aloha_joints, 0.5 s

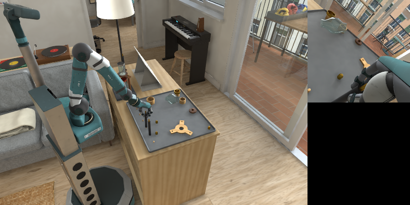R joints 28 10 144 -11 0, 418 -176 128, 0 0 -100, 88 -48 0, 8, tips 15 34 124, 22 58 125, 4 56 125. Torso joints 627. Base. Camera -251 -1056 1094, 51 60 -62, 74 -67 -4
[0.495, 0.172, 2.513, -0.190, 0.000, 0.09, 0.015, 0.034, 0.124, 0.022, 0.058, 0.125, 0.004, 0.056, 0.125, 0.627, 0.000, 0.000, 0.000]

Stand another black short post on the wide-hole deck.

[0.458, -0.065, 2.467, 0.091, 0.002, 0.00, 0.016, 0.046, 0.120, 0.020, 0.048, 0.122, 0.005, 0.052, 0.123, 0.627, 0.000, 0.000, 0.000]
